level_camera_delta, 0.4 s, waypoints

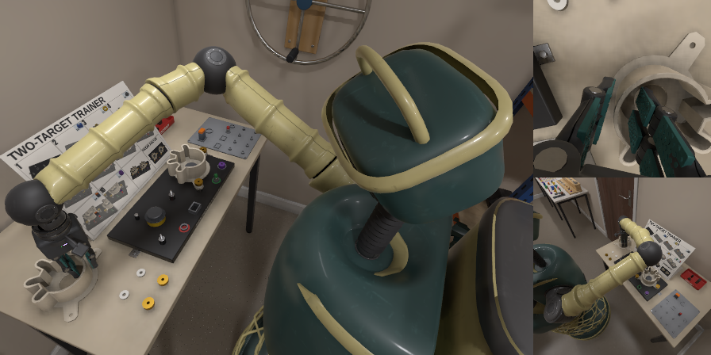R -399 682 345, 0 100 0, -75 0 -66, 29. Base. Camera 737, 7 70 71, 100 -9 0

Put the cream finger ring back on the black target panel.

R500511500500500500500 B500500500
